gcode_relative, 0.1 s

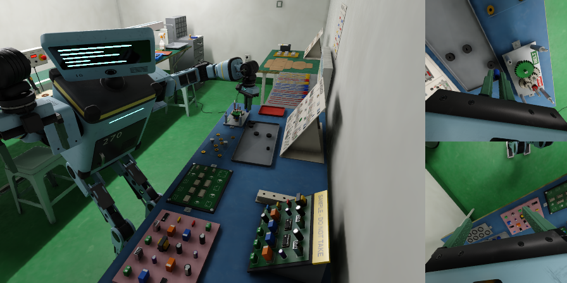R 379 -395 345, 0 0 -100, 0 100 0, 110. L 408 582 124, 0 0 -100, -94 35 0, 14. Base. Camera 1027 -575 682, -51 69 -51, 81 59 -2

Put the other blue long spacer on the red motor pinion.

T2 G91 G1 X-15.3 Y14.3 Z-0.3 A-0.1 B0.1 C3.8 S0.1
